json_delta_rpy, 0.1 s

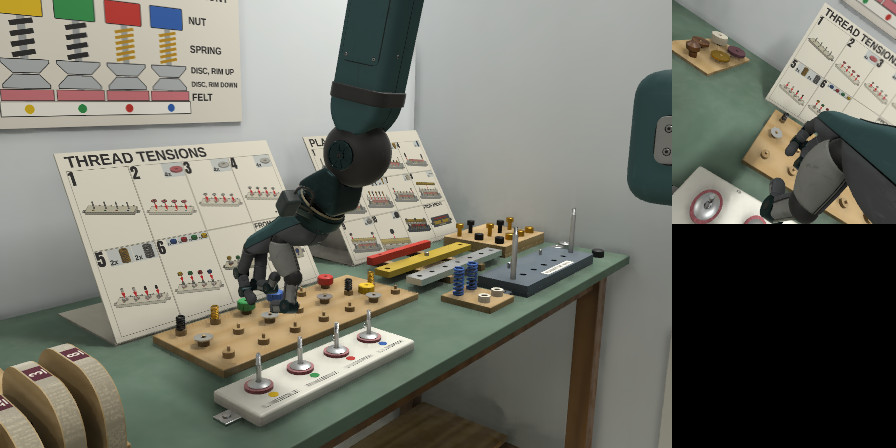R 570 160 84, -1 18 -98, 100 2 -1, 21, tips 16 22 106, 17 72 108, 7 43 74. Camera -18 574 341, 72 -66 -20, -68 -74 0

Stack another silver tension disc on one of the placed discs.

{"arm": {"position": {"x": 16.5, "y": -14.2, "z": -2.4}, "rotation": {"roll": 0.2, "pitch": 0.0, "yaw": -2.6}}}
